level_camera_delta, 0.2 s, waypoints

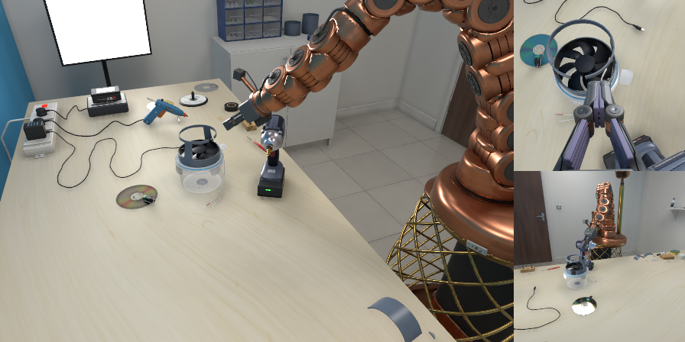R -73 459 929, -65 64 41, 52 -1 85, 0. Camera 674, 0 55 83, 100 -1 0

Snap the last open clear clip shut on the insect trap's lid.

R503499530499479499501
